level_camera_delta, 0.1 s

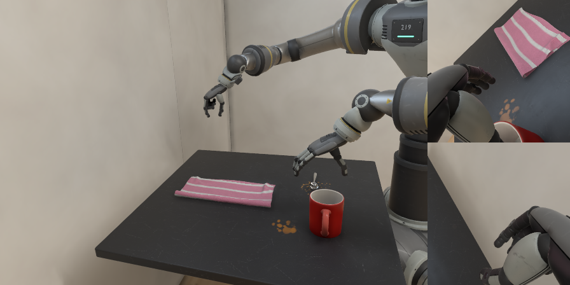R -19 319 1224, 0 100 0, -100 0 -10, 19, tips 13 18 105, 13 61 105, 5 36 62, -8 34 55, -18 33 51. L 247 367 762, 0 100 0, 96 0 -27, 81, tips 13 17 99, 18 -96 100, 3 -97 101, -11 -97 98, -23 -94 81. Camera 505, -2 33 94, 100 6 0

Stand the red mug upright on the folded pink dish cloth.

R500500500500500500501t500499500m500500500r500500499l500500500 L501503472500500500500t500501500i500500500m500501501r500500500
